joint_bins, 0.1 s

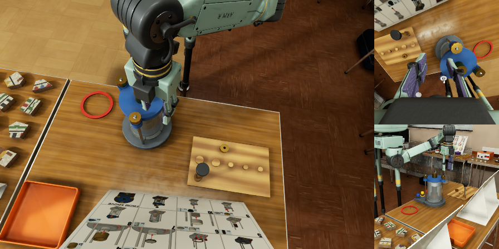R joints -67 107 65 106 67 108 153, 646 80 1028, 0 1 -100, -33 -94 -1, 46. Torso joints 614. Base. Camera 883 134 1457, -43 4 -90, -8 99 8

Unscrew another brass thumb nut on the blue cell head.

134 127 127 129 128 128 136 97 128 128 128 128
